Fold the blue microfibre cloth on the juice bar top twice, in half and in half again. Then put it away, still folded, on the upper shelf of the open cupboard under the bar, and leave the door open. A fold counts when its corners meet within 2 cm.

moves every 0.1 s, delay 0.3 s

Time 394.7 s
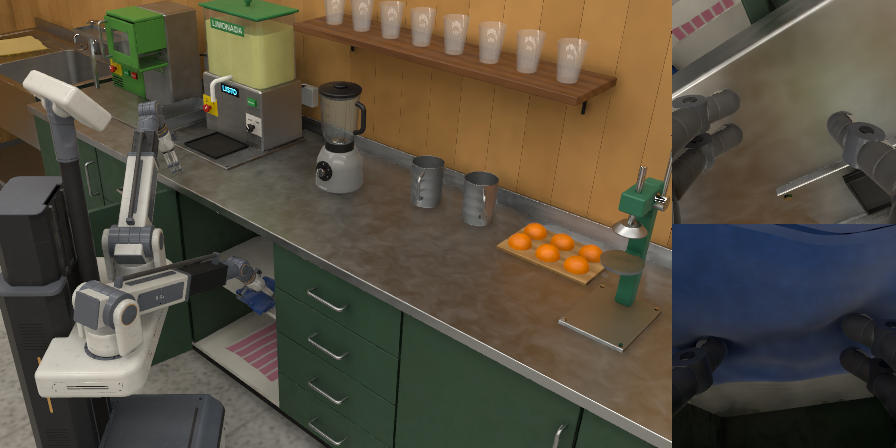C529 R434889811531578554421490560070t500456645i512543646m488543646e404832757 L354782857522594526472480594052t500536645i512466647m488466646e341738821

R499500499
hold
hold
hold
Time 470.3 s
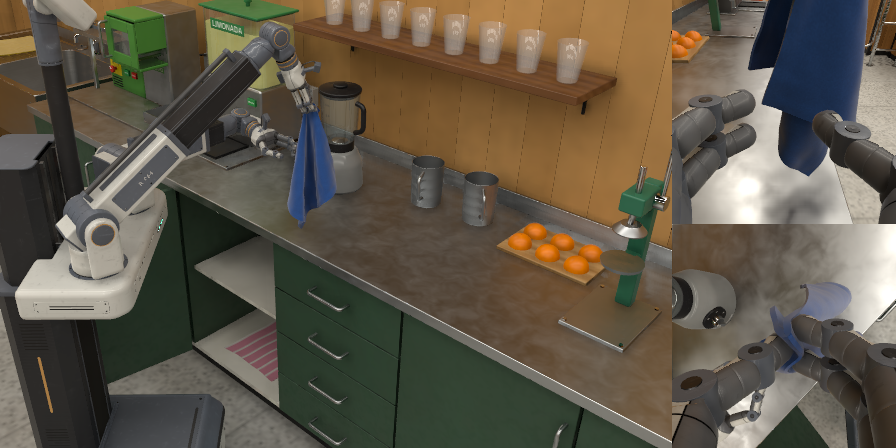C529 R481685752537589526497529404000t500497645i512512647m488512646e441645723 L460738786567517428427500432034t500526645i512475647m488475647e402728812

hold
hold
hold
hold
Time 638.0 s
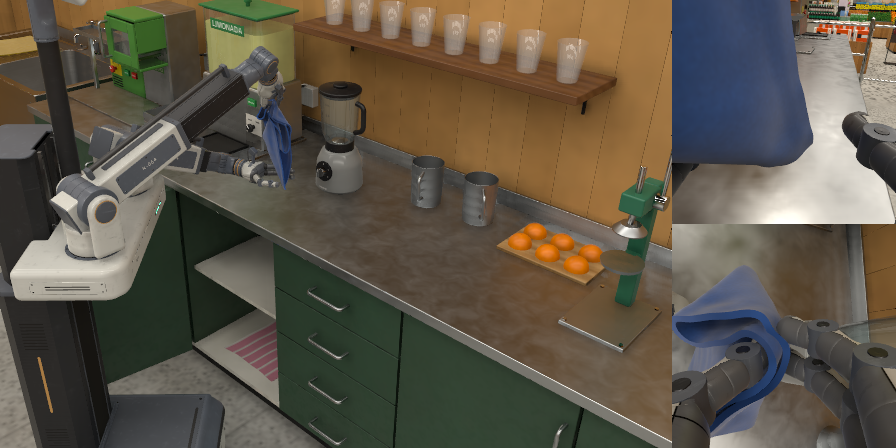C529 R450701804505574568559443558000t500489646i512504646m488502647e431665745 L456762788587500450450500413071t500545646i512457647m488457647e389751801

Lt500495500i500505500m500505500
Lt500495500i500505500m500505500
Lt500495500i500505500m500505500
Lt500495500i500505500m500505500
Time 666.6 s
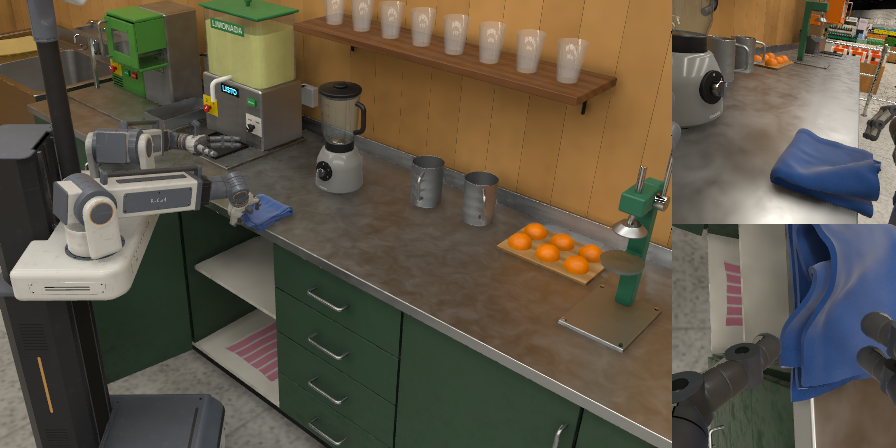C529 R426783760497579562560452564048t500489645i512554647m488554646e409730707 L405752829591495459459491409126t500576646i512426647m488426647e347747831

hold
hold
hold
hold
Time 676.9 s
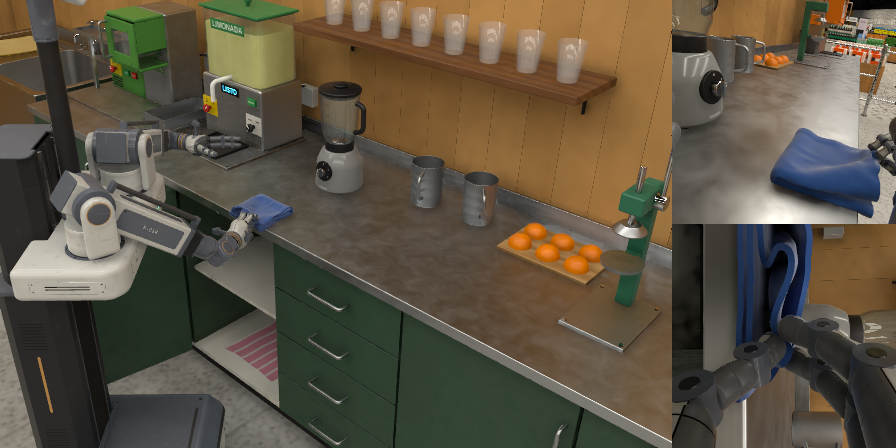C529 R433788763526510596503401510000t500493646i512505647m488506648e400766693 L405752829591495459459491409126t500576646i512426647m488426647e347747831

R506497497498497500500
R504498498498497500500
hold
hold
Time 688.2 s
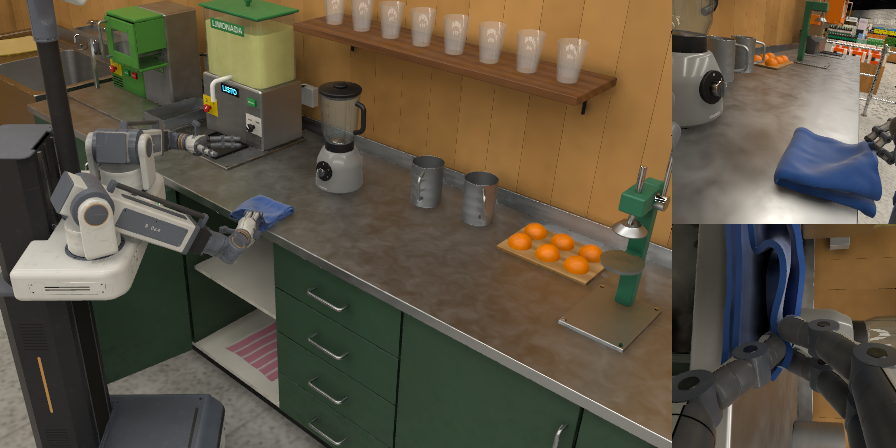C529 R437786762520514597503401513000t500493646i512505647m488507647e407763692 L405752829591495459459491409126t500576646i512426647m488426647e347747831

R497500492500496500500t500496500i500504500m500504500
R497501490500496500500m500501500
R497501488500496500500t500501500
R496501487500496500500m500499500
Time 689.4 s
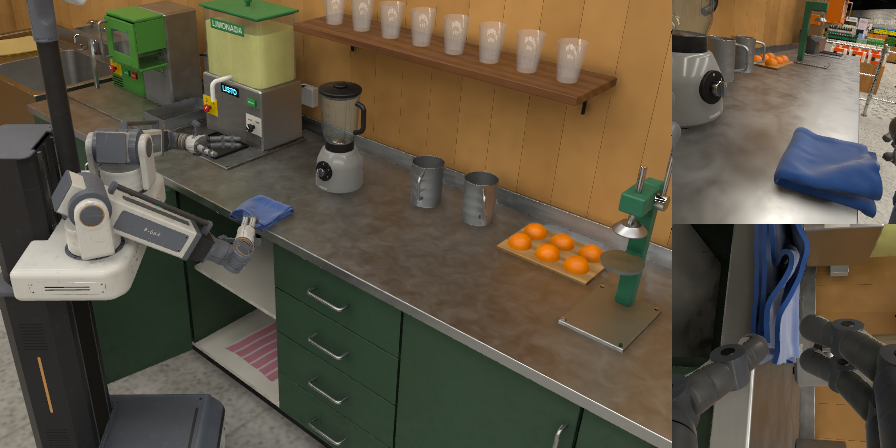C529 R434788752507514599501401514019t500481645i512517647m488517647e411764684 L405752829591495459459491409126t500576646i512426647m488426647e347747831

R499500500501503500500 L504503492506504503500t500488500i500512500m500512500
R498501501502504500500i500505500 L507506486510507505500t500489500i500511500
R498502502502504500500 L510510480513510507500t500491499i500511499m500510499
R497504503502505500500t500499500 L512512476517513508500t500493500i500511500m500511500
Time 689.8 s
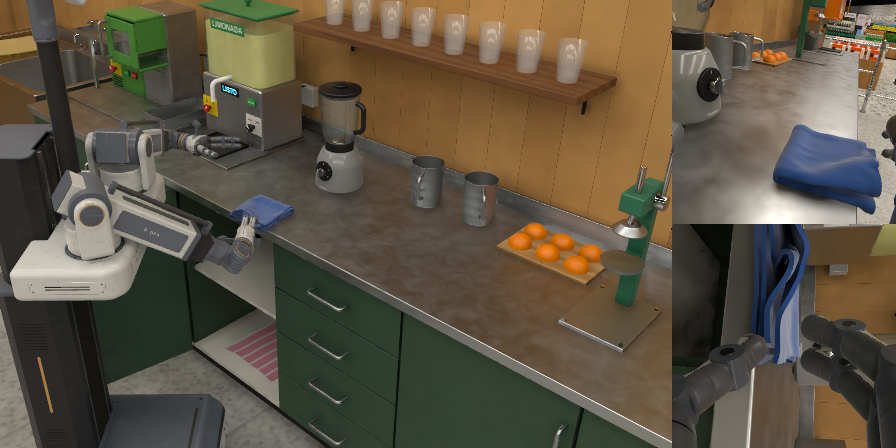C529 R434788753509513599501401513025t500478645i512521647m488520647e410764684 L406753827590499456456493410118t500568646i512433647m488433647e349746831

R497504504502505500500 L514514473519515508500t500494500i500511500m500511500
R497504504502504499500 L515515472519516507500t500494500i500512500m500512500
R497504504502504499500 L515515473518516506500t500493500i500512500m500511500
R497504503502505500500 L513514475515514505500t500493500i500512500m500511500
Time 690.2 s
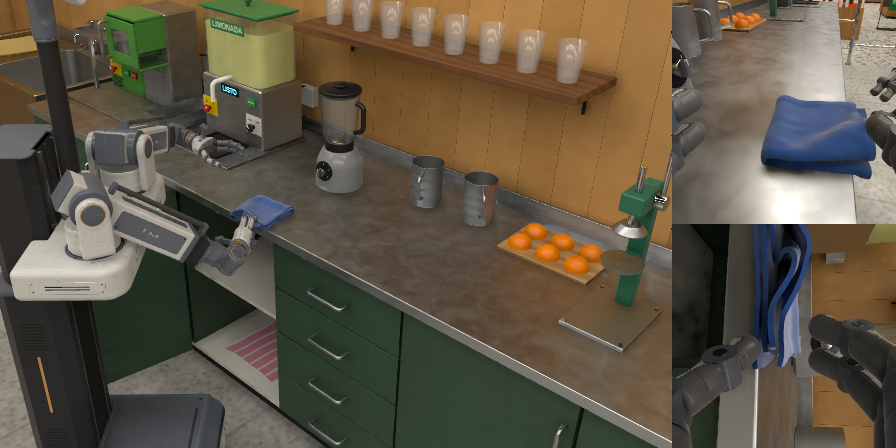C529 R433789754516510598502401510030t500476645i512523647m488523647e406767685 L410759818580519443441508420095t500558646i512447647m488446647e357740829

R497504503501505500500 L511512478513512504500t500492500i500512500m500512500
R497503503501504500500 L509511481511509503500t500492500i500512500m500512500
R498502503502504500500 L508510483509507503500t500491500i500512500m500512500
R498502502502504500500 L508510483507507503500t500491500i500512500m500512500
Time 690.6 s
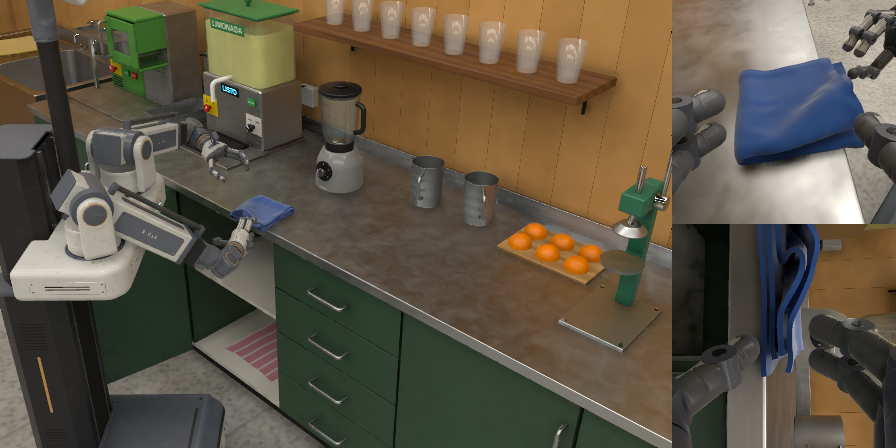C529 R432791756522508597502400508030t500476645i512523647m488523647e402770687 L416766807565539435425519437074t500551646i512460647m488459647e368736824

R498501501502504499500 L508510483507507502500t500491500i500512500m500512500
R499500500501503499500 L507511484507506502500t500489500i500512500m500513500
L507510485507506502500t500488500i500505500m500506500
L507509486506506501500t500487500i500505500m500506500
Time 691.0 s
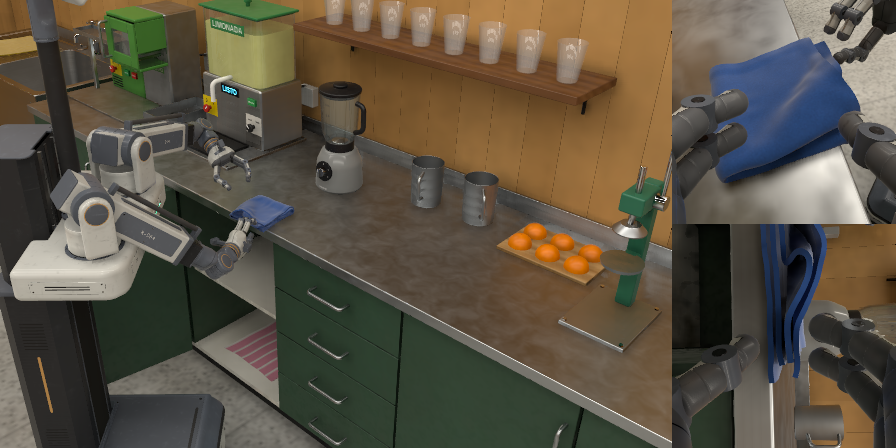C529 R431793757528505596502400505030t500476645i512523647m488523647e399772689 L419771800556549433418523448050t500540646i512474647m488473647e375735819

L506508487505506501500t500487500
L505507489504505501500t500497499i500504499m500504499
L504506491504504501500t500491496i500508497m500508497
L502504493503503500500t500496499i500502499m500502499
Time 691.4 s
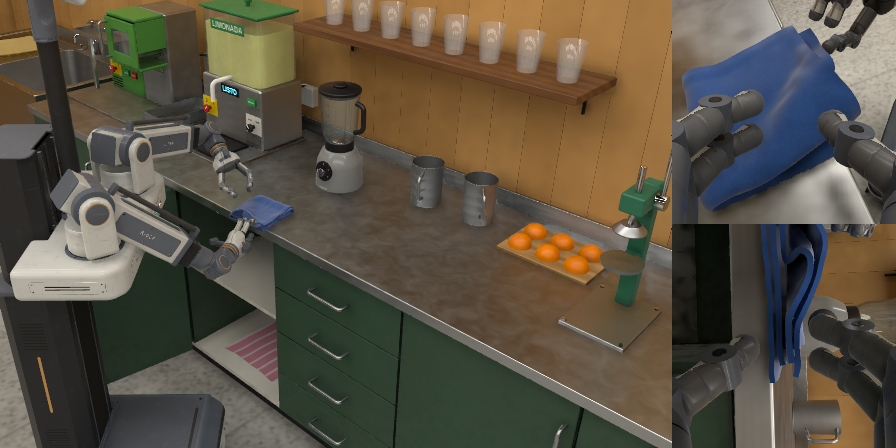C529 R431793757529505596501400505030t500476645i512523647m488523647e398772689 L422776795550555433414526456030t500528646i512480647m488480647e379736815

L501502495t500489497i500505498m500505498
Lt500486496i500508497m500508497
L500499499t500501501i500496501m500496501
Lt500505503i500494502m500494502
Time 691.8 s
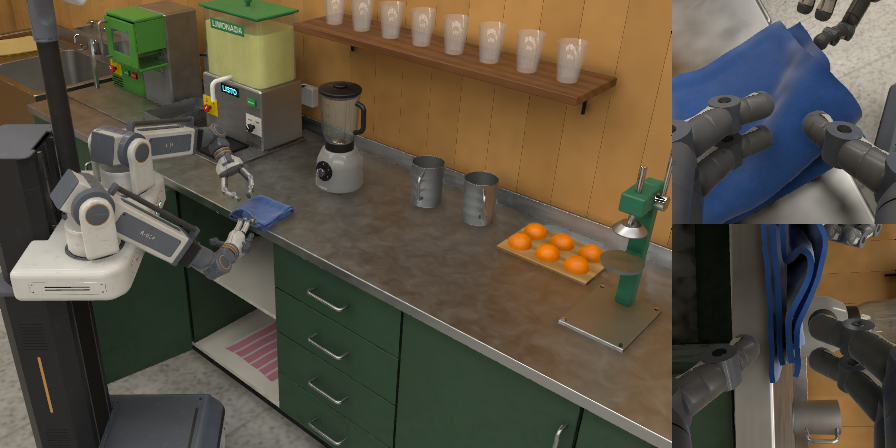C529 R431793757529505596501400505030t500476645i512523647m488523647e398772689 L423778792546558433411527463016t500520644i512486645m488486645e383736812

Li500492503
hold
L500501499
L501504499
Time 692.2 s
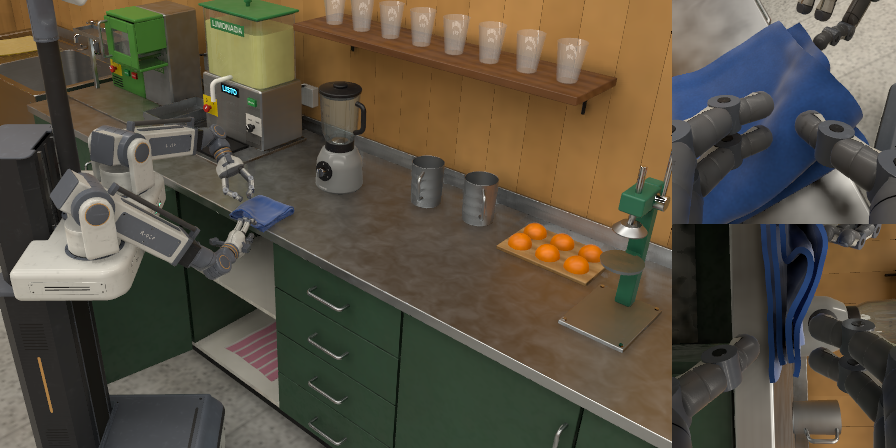C529 R431793757529505596501400505030t500476645i512523647m488523647e398772689 L423779791546558433411527463017t500518645i512483646m488483646e383736811

L501505498
L500505498
L500504498
L501504499
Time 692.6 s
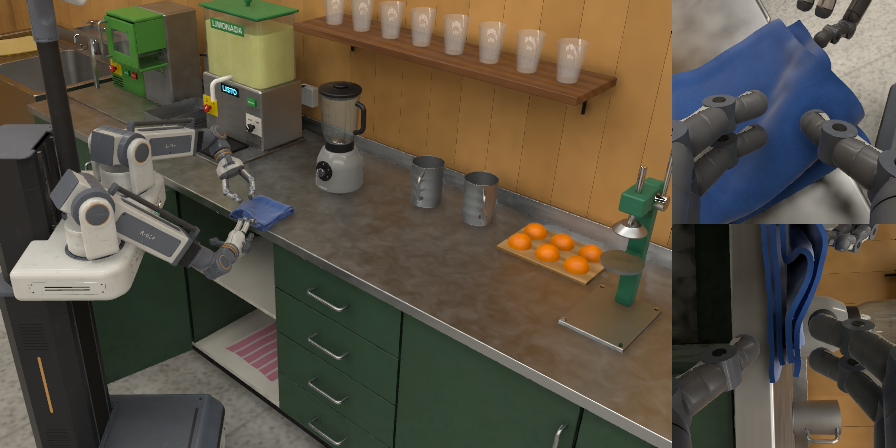C529 R431793757529505596501400505030t500476645i512523647m488523647e398772689 L424780791546558433411527463019t500519646i512482646m488482646e383738811

L501504499
L500504499
L499504499
L499504499
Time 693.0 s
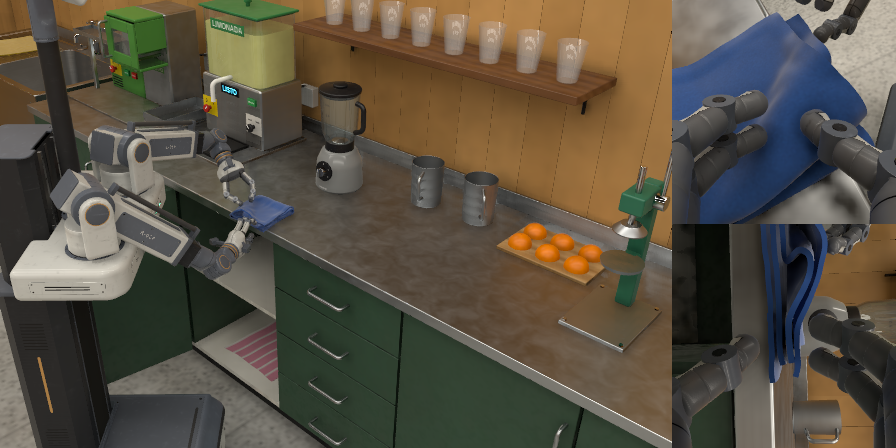C529 R431793757529505596501400505030t500476645i512523647m488523647e398772689 L424782791546558433411527463019t500519646i512482646m488482646e383739811

L500504500
L500503500
L500503499
L499504499
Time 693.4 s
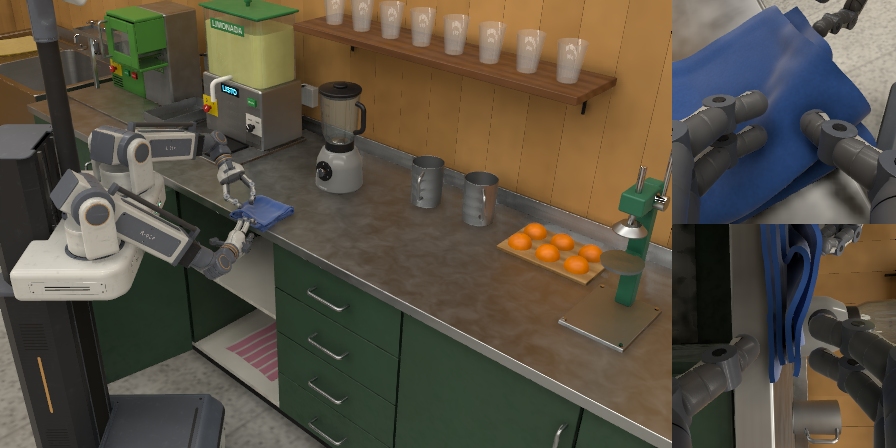C529 R431793757529505596501400505030t500476645i512523647m488523647e398772689 L424785791546558433411527462019t500519646i512482646m488482646e384741811

L499504500
L500504500
L500504499t500501500
L500504499
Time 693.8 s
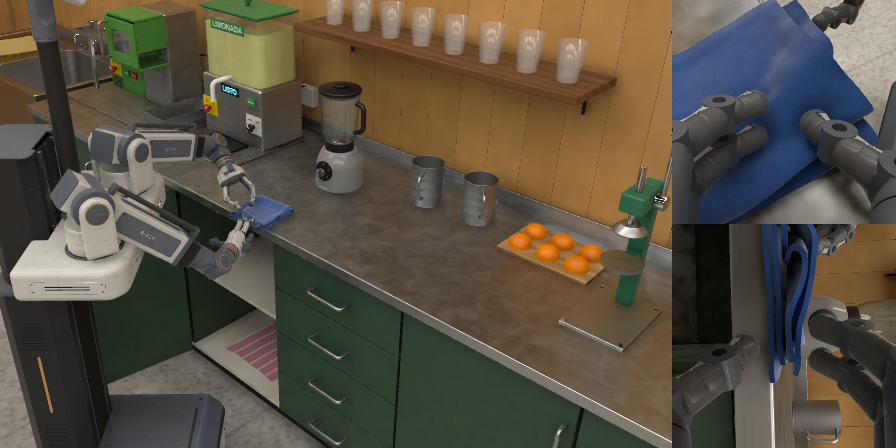C529 R431793757529505596501400505030t500476645i512523647m488523647e398772689 L424787791546558433411527463019t500518646i512482646m488482646e384743812

L500505500
L500498500m500500501
Lt500503501
hold
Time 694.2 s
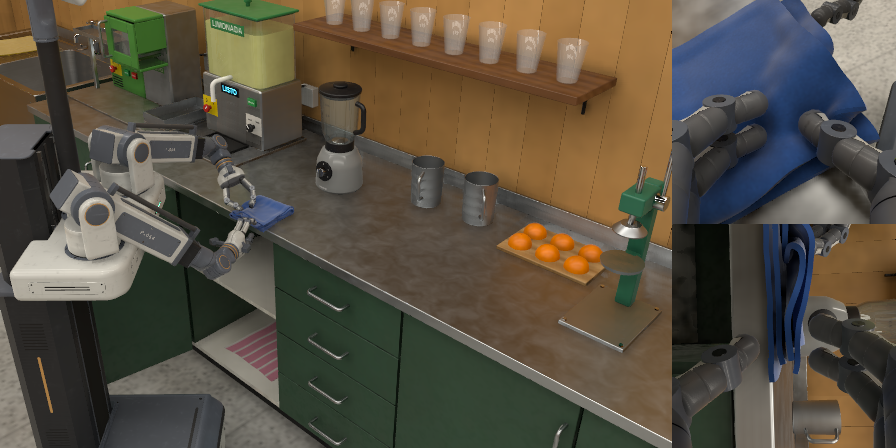C529 R431793757529505596501400505030t500476645i512523647m488523647e398772689 L424788791546558433411527463018t500518645i512482646m488482646e384744812

Lt500503501
Lt500503501
hold
R500499500 Lt500503501
R501498502500501500500 Lm500499500
R502498505 Lt500503501
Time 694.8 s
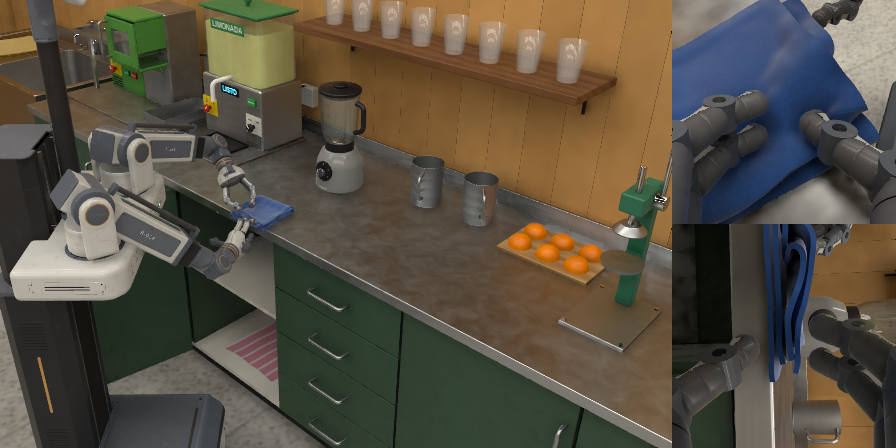C529 R431793757529505596501400505030t500476645i512523647m488523647e398772689 L424787791546558433411527463019t500518645i512482646m488482647e384743812

R503498508500502500500
R504498509
R503498508500502500500 Lt500504501
R502498505
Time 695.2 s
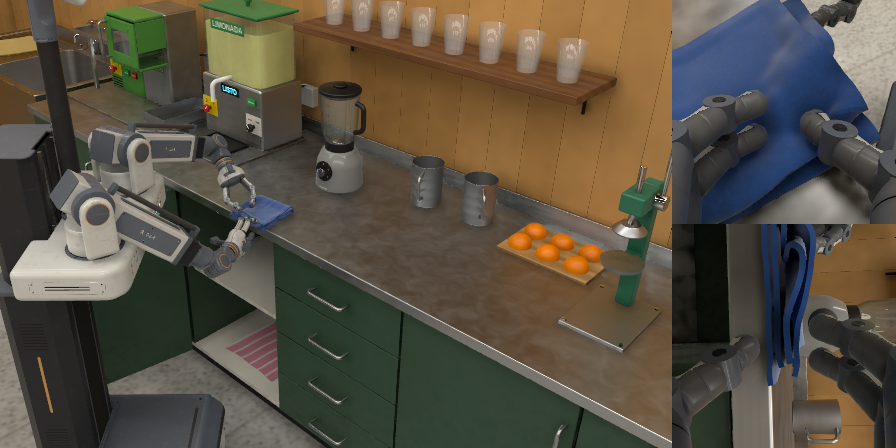C529 R432792759530505595501400505030t500476645i512523647m488523647e398772690 L424787791546558433411527463019t500519645i512482646m488482647e384743812

hold
hold
hold
Rt500504500i500495500m500495500 Lm500498500
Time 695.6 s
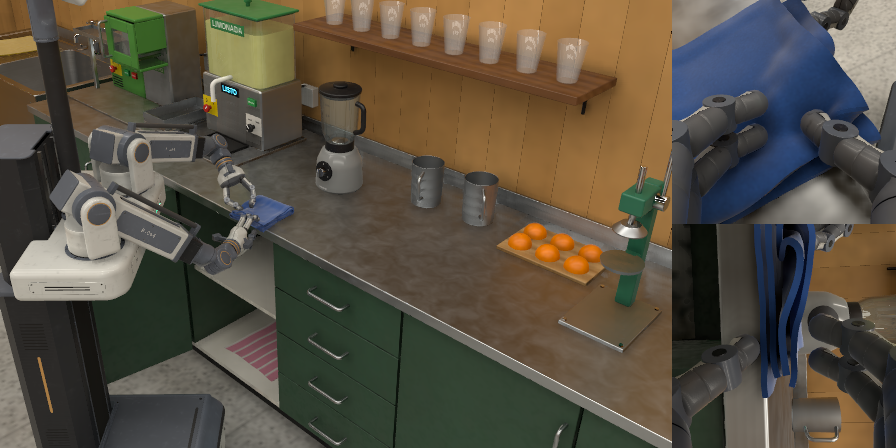C529 R433792762532505594502400505030t500476645i512523647m488523647e398772693 L424787791546558433411527463020t500519645i512482646m488482647e384743812

hold
Rt500504500i500495500m500495500
Rt500504500i500495500m500495500
Rt500504500i500495500m500495500
Rt500504500i500495500m500495500
Rt500504500i500495500m500495500
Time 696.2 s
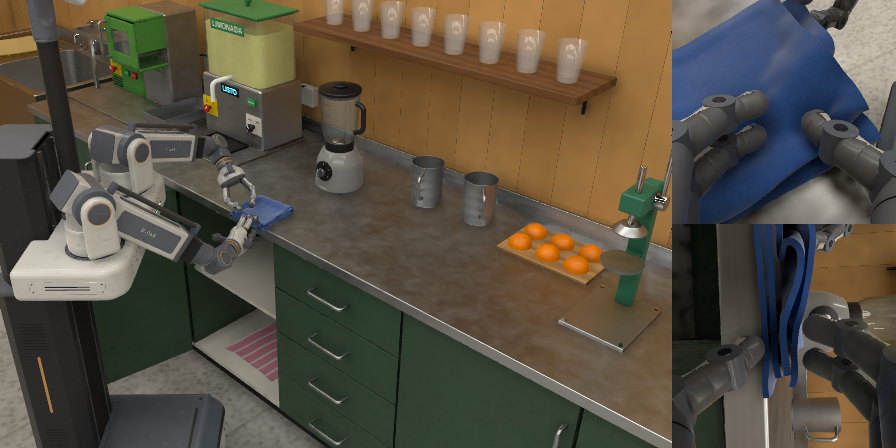C529 R433792762532505594502400505021t500480645i512518647m488518647e398772693 L424787791546558433411527463020t500519645i512482646m488482646e384743812

Rt500504500i500495500m500495500
Rt500504500i500495500m500495500
Rt500504500i500495500m500495500
Rt500504500i500495500m500494500
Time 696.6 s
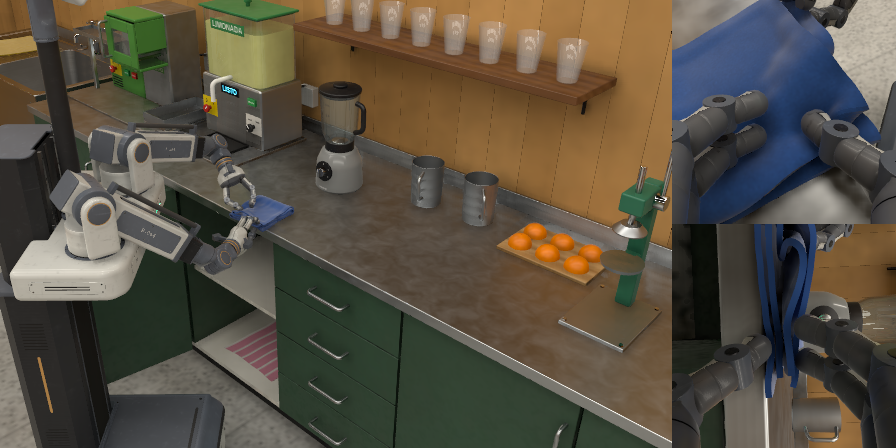C529 R433792762532505594502400505012t500484645i512514647m488513647e398772693 L424787791546558433411527463020t500519645i512482646m488482646e384743812

Rt500504500i500494500m500494500 Lm500499501
Rt500504500i500494499m500494499
Rt500505500i500494499m500494499
Rt500505500i500494499m500494499
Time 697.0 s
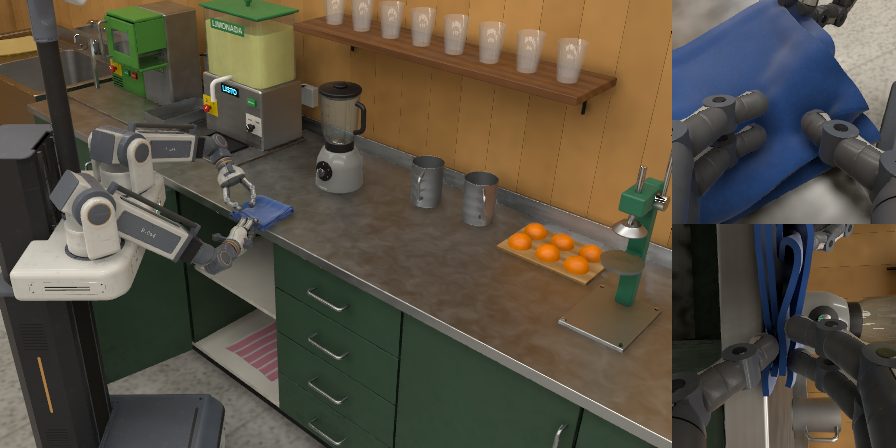C529 R433792762532505594502400505001t500489645i512508647m488508647e398772693 L424787791546558433411527463020t500519645i512482646m488482646e384743812

Rt500502499i500498499m500497499
R501498499t500511495i500491496m500490496
R501496499t500520490i500484492m500483492 Lm500499500
R501494499499499500500t500525486i500480489m500479489
R501493499i500481490
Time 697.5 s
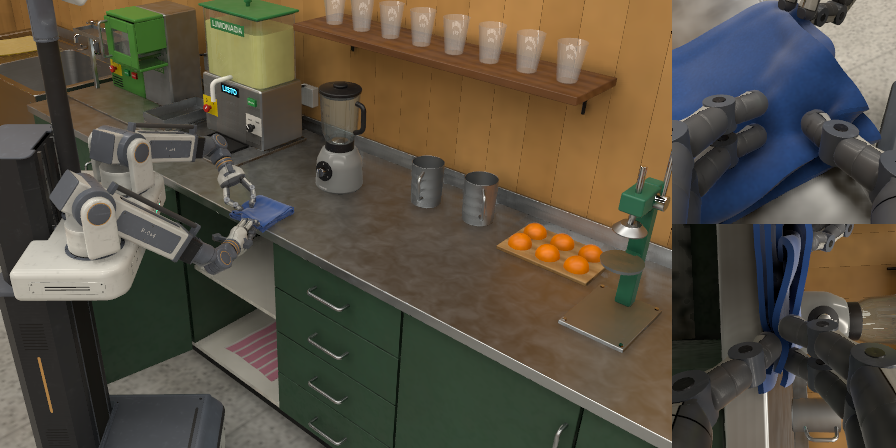C529 R433792762532505594502400505000t500490647i512505648m488505648e398771693 L424787791546558433411527463020t500519645i512482646m488482647e384743812

R502493499499499501500
R502493498
R503494498499499500500
R504496498499498500500
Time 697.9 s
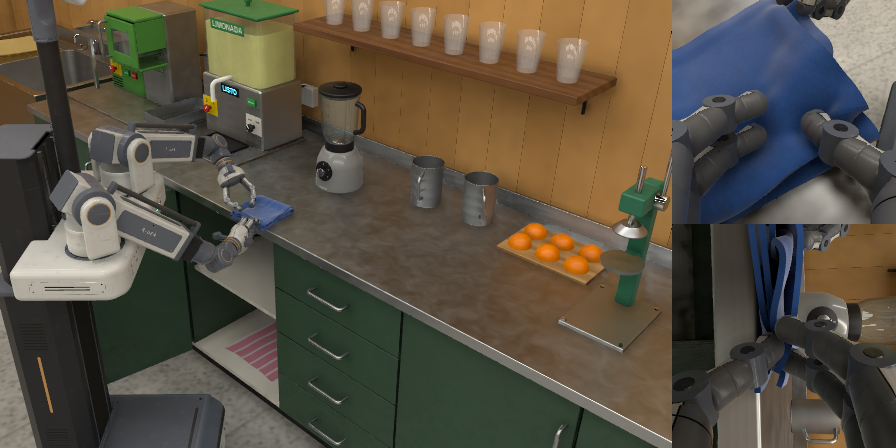C529 R434790762532506595502400506000t500492646i512503647m488504647e399770693 L424787791546558433411527463020t500519645i512482646m488482647e384743812

R505496498499498501500
R505496498499498500500
R505497498499498500500
R505498498499498500500
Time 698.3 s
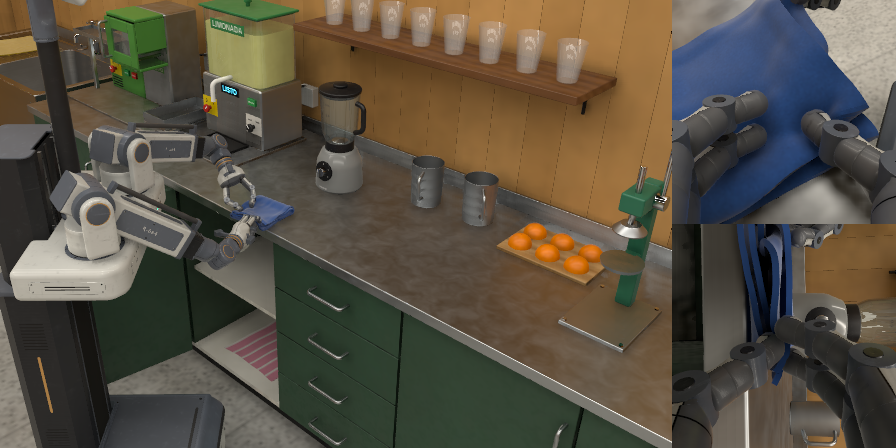C529 R435788761529508595502400508000t500492646i512503647m488504647e402767692 L424787791546558433411527463020t500519645i512482646m488482647e384743812

R504498499498498500500
R502498499
hold
hold
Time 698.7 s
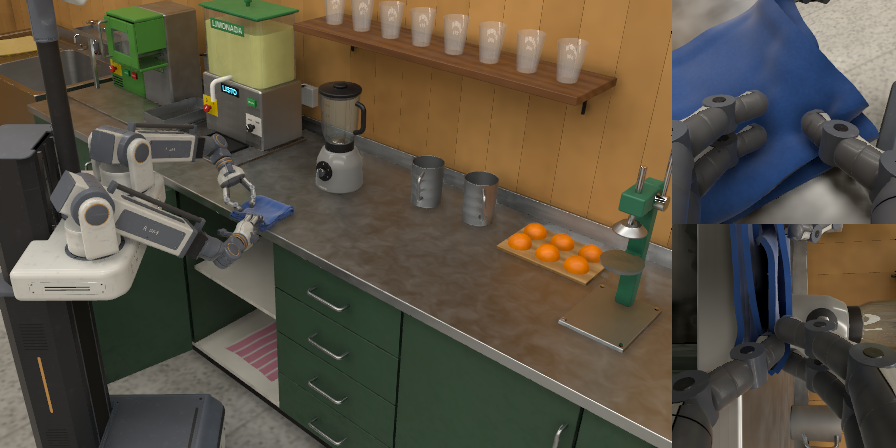C529 R438787761526510596502400509000t500492646i512503647m488504647e405765691 L424787791546558433411527463020t500519645i512482646m488482647e384743812

hold
Rt500519489i500486492m500485491
Rt500504495i500501497m500500496 Lt500503502
Rt500489499i500516500m500515499
Rt500484500i500517500m500517499
Rt500482502i500521501m500520501
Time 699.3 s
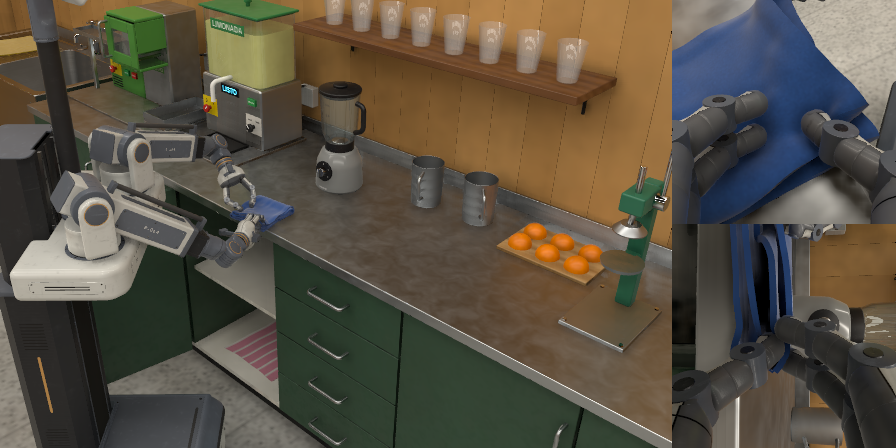C529 R438787760526511596502401511000t500492646i512503647m488504647e405765691 L424787791546558433411527463020t500519645i512482646m488482647e384743812

Rt500490501i500511501m500511501
Rm500505501 Lt500503500
Rt500500501i500501500
Rt500501500i500499500m500499500
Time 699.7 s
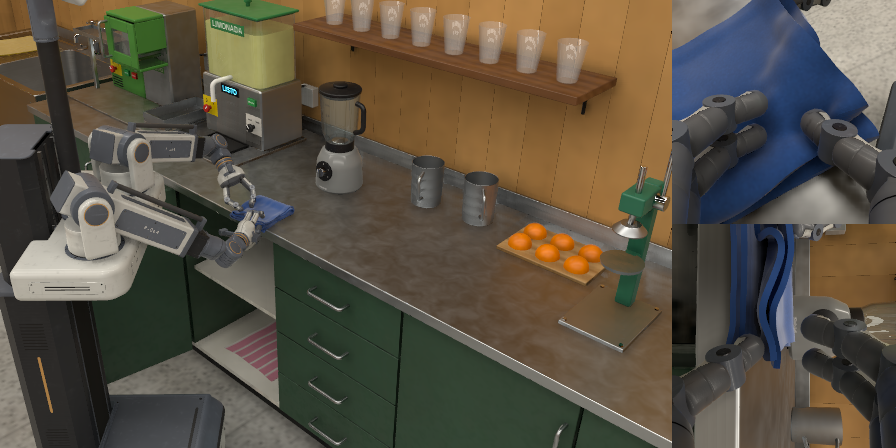C529 R438787760526511596502401511030t500476645i512523646m488523646e405765691 L424787791546558433411527463020t500519646i512482646m488482647e384743812

hold
R499499499500499500500
R499500497500498501500
R498502495501497501500
R497503492501496500500
R496504491500496500500
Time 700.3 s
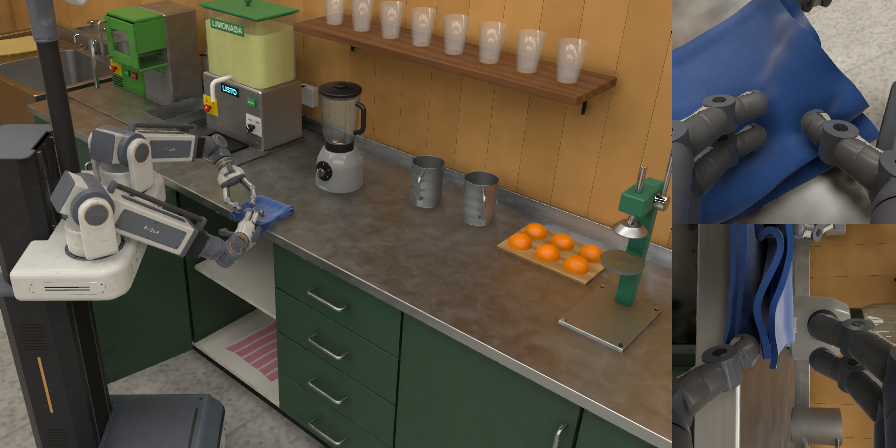C529 R438787760525511596502401511030t500476645i512523647m488523647e405765691 L424787791546558433411527463020t500519646i512482646m488482647e384743812

R496505490500497500500
R495505490500497500500
R496504490500497500500
R497503491500496500500
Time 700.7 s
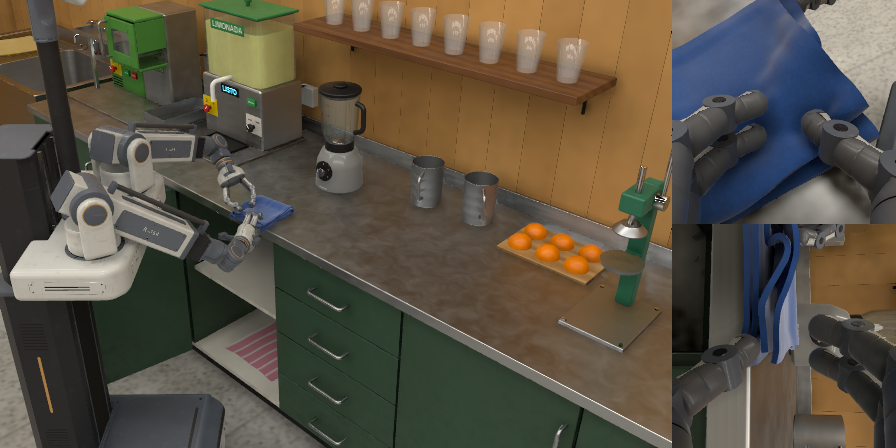C529 R436789757520510597503401510030t500476645i512523647m488523647e407767688 L424787791546558433411527463020t500519646i512482646m488482647e384743812

R498503494500496500500
R499501496
hold
Lm500500501
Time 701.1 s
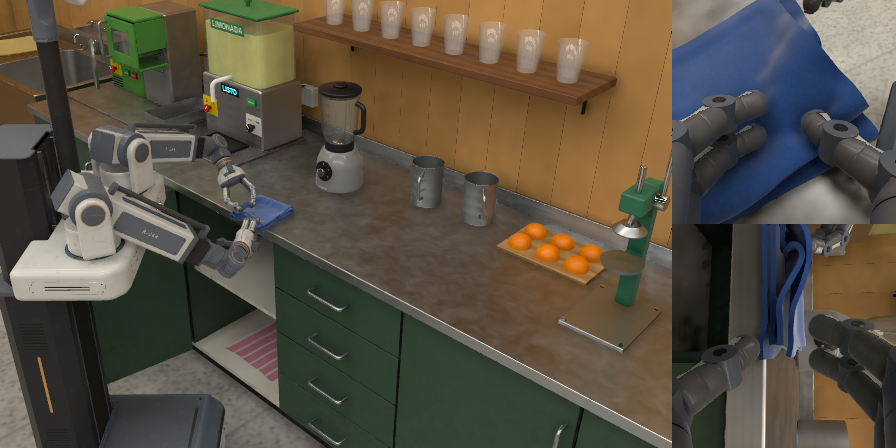C529 R435791753515510598502401510030t500476645i512523647m488523647e408769685 L424787791546558433411527463020t500519646i512482646m488482647e384743812

hold
Lt500502500
L500498499501501500500
L500494499m500499500
L500490499501501499500
L499486499501501499500
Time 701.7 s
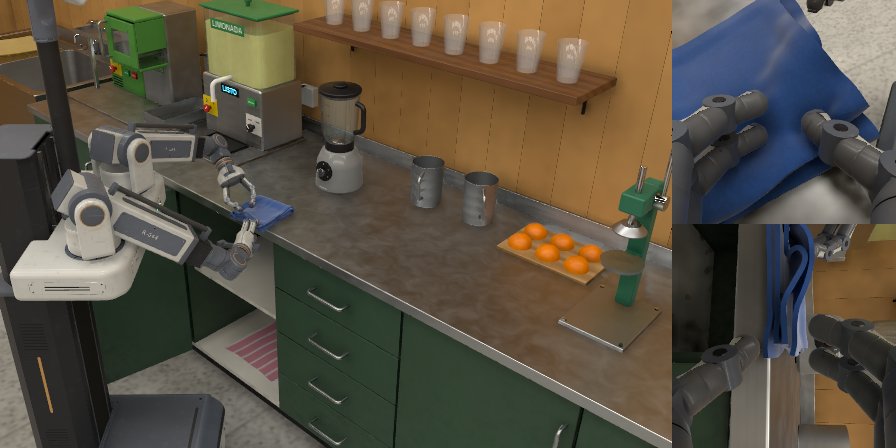C529 R435791753514510598502401510030t500476645i512523647m488523647e408769684 L424787791546558433411527463020t500519645i512482646m488482647e384743812

L499483500500502498500
L499481501498502496500t500499500
L500480503495501495500m500500499
L499477504491501493500t500498500
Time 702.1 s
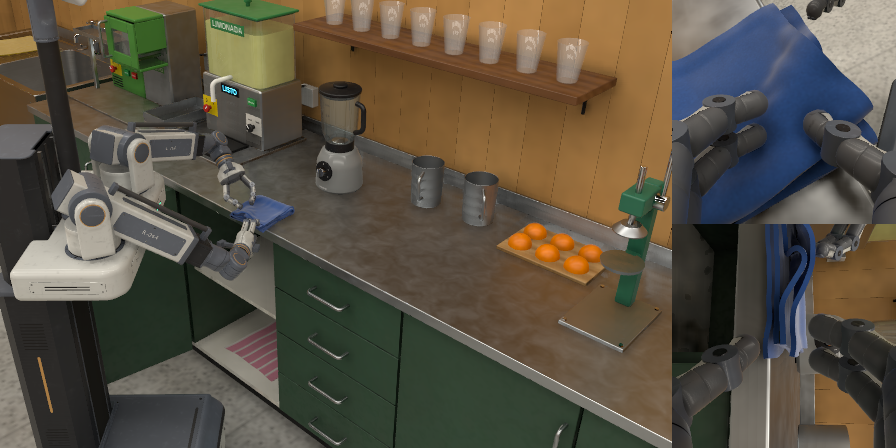C529 R435791753514510598502401510030t500476645i512523647m488523647e408769684 L424783791545559433411529465022t500521645i512482646m488482647e384739811

L499477505490501492500t500499500
L499479505490501492500
L499483504491500493500
L499487502493500495500
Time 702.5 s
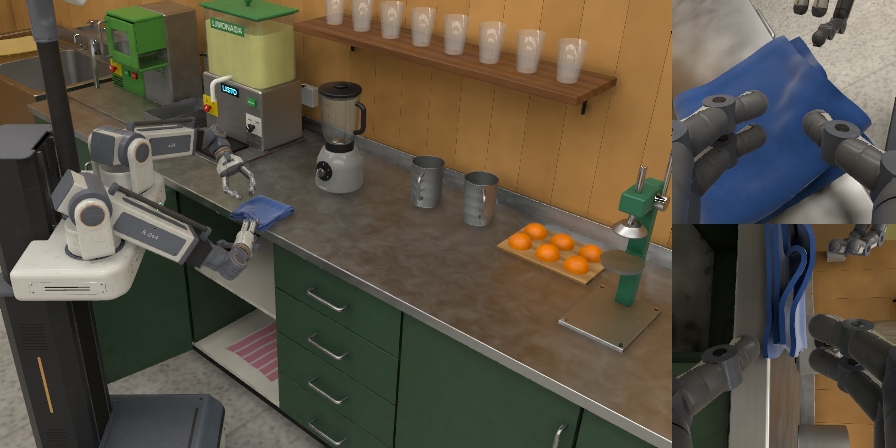C529 R435791753514510598502401510030t500476645i512523647m488523647e408769684 L424774792549549427413533464020t500520645i512482646m488482646e382737816

L499492501496501497500
hold
L500498500499500499500
hold
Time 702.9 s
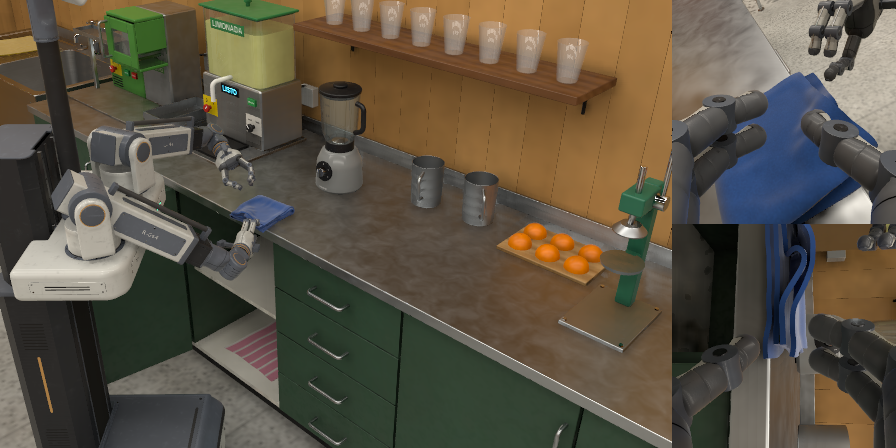C529 R435791753514510598502401510030t500476645i512523647m488523647e408769684 L423767794552536422416536460020t500519645i512482646m488482646e381739820

Rt500499500i500501500m500501500
R500500499500499501500t500497500i500503500m500503500 L502501498501500501500
R500500499499498503500 L505503496501501502500
R501500499499497504500 L511505494502502503500
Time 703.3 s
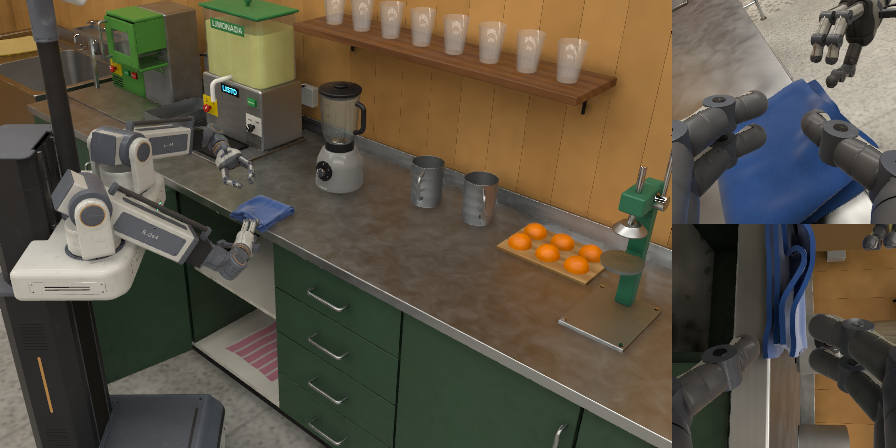C529 R435791753514510598502401510030t500476645i512523647m488523647e408769684 L424767794552534422416536460020t500519645i512482646m488482646e381739820

R501500498499497504500t500499500 L516508493503503505500
R501501497499498505500 L521511491504504507500
R501502496499498505500 L525514489505504507500
R502502496499497504500 L527514488506504507500
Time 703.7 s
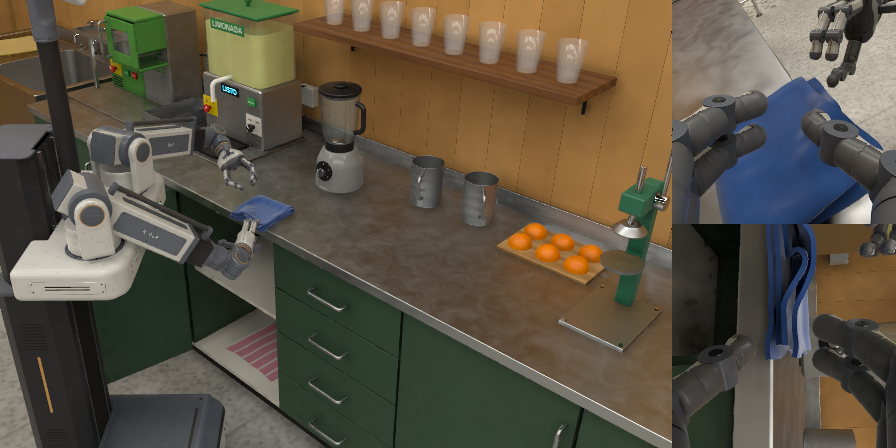C529 R435792753510512599506401511035t500473645i512526647m488526647e411769684 L427769792549538422414534462020t500519645i512482646m488482646e386739819

R502502497499497504500 L527514488506505507500
R501501497499497505500 L525513489506505507500
R501501497498497505500 L523512491505504506500
R501501498498497504500 L518509492504503504500
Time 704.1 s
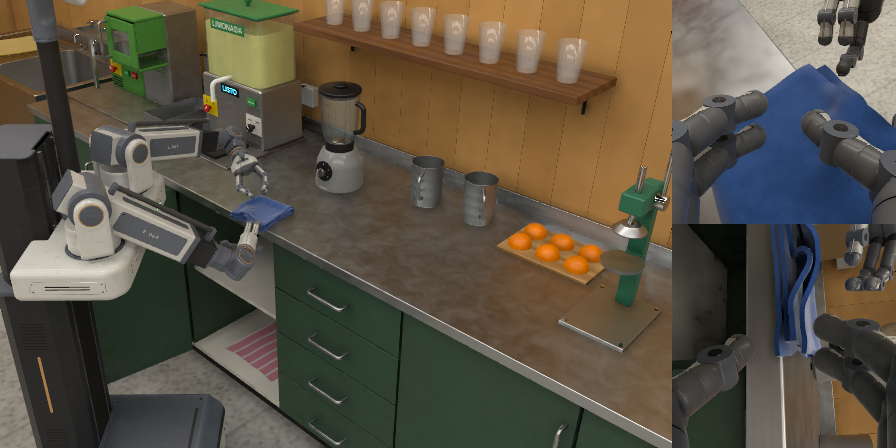C529 R435793751507514599511402513035t500473645i512526647m488526647e413769683 L436775789541547422409528469020t500519645i512482646m488482646e397739817

R501500499499498504500 L512506494503502503500
R500500499499498504500 L506503497
R499499499500499502500
hold
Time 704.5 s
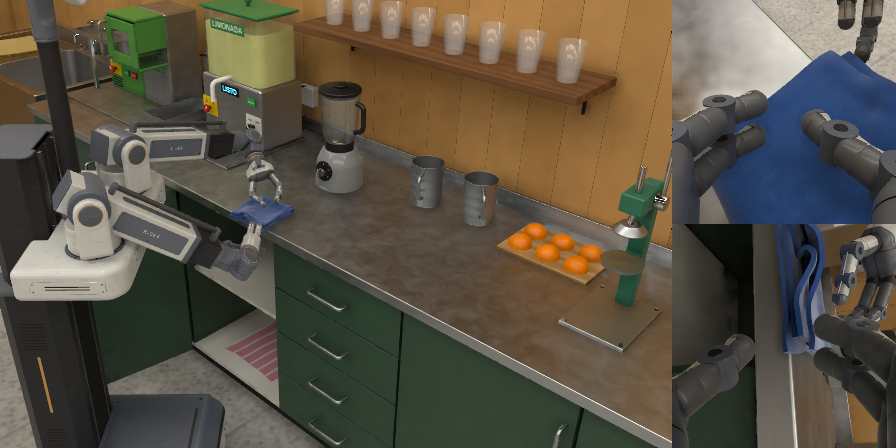C529 R436794751501517599518403516036t500473645i512526647m488526647e417768683 L446781784530556423405521478020t500519645i512482646m488482646e411740814

hold
hold
hold
hold
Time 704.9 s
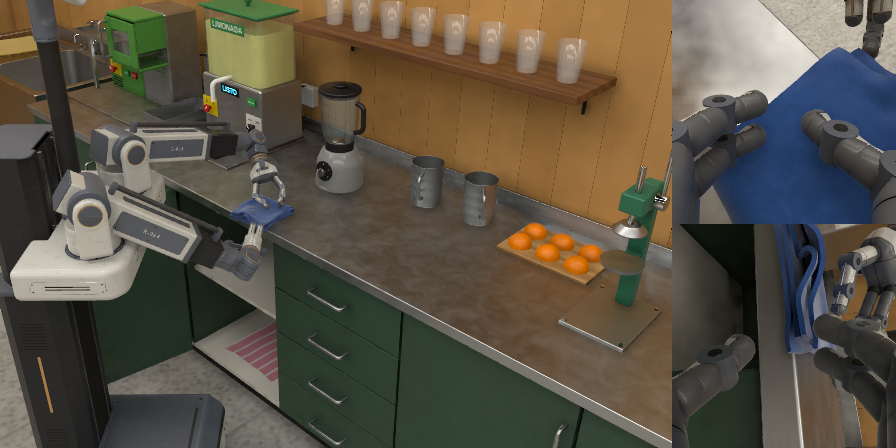C529 R436794750499517599521404517036t500473645i512526647m488526647e417769683 L447782784530557424405521478020t500519645i512482646m488482646e412740814

hold
L499499500
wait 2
R500499499
L499500499
L499502499
L500503499
L500504500
L500504500
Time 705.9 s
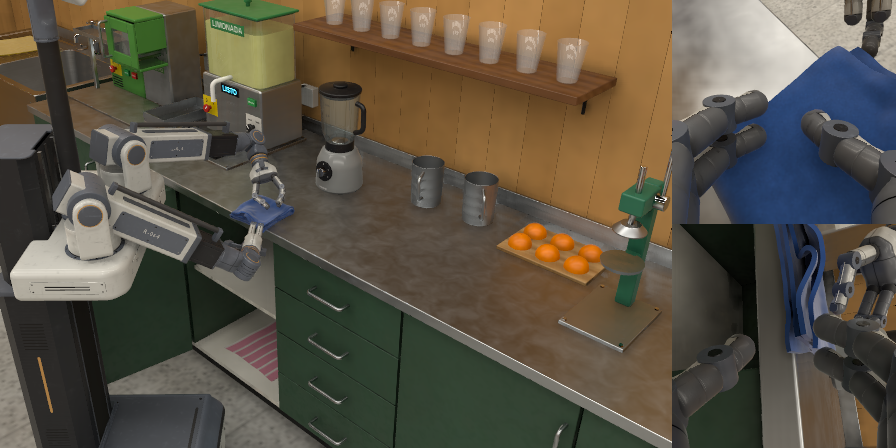C529 R436794750499517599521404517036t500473645i512526647m488526647e417769683 L447782784530557424405521478020t500519645i512482646m488482646e412741814

L499503499
L499503499
L499504499
L499504500
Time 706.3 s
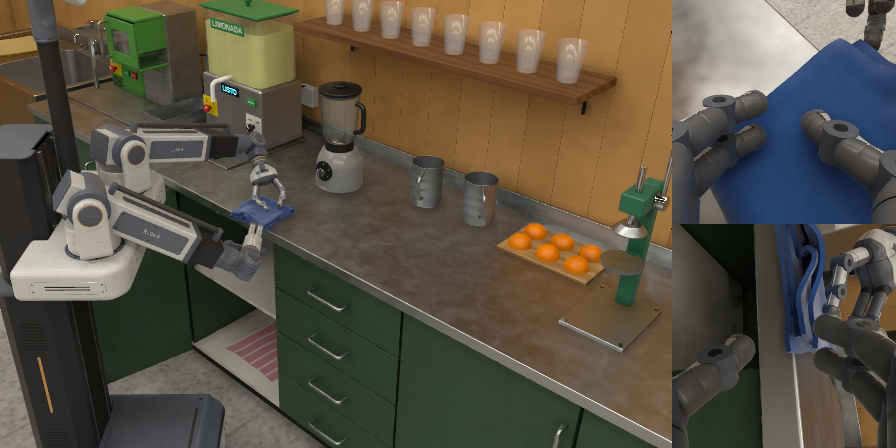C529 R436794750499517599521404517036t500473645i512526647m488526647e417769683 L447784784530557424405521478020t500519645i512482646m488482646e412742814

L500503500
L500503499
L500504499m500501500
L499504500
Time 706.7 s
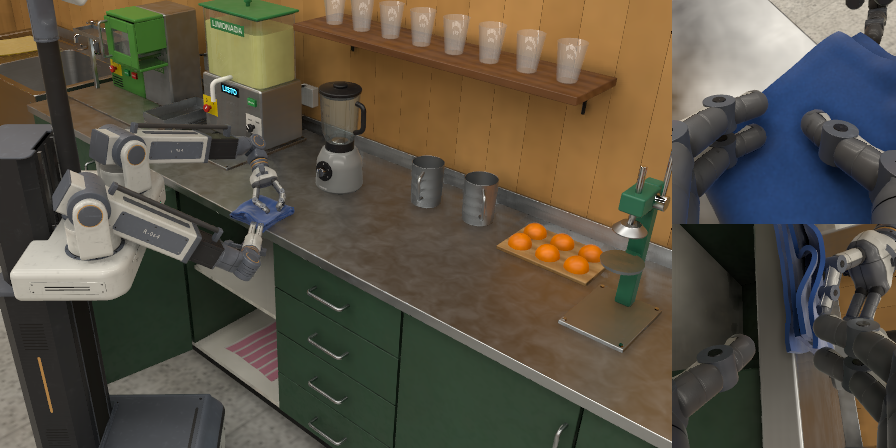C529 R436794750499517599521404517036t500473645i512526647m488526647e417769683 L447786784530557423405521478020t500519645i512482646m488481646e412744814

L499504500m500501501
L500498499
hold
L500499499
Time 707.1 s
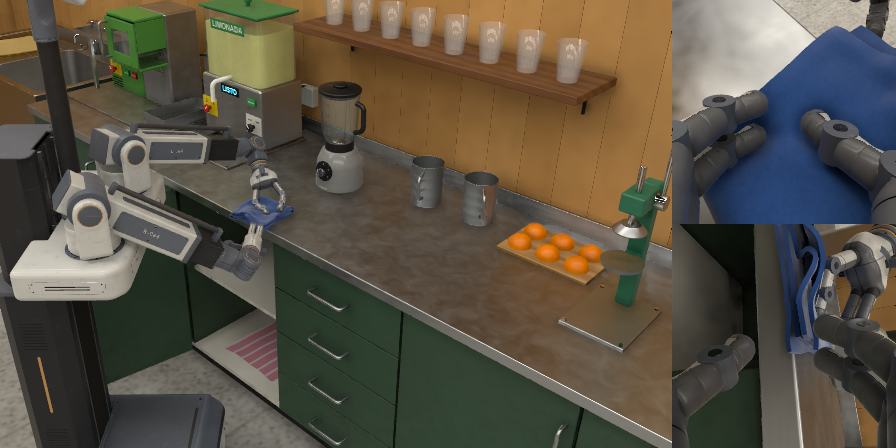C529 R436794750499517599521404517036t500473645i512526647m488526647e417769683 L447788784530557423405521478020t500519645i512482646m488481646e412746814

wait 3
L500500498500501500500
L499500496500502500500m500501499
L499500496500503500500t500501501
L499500496500503500500
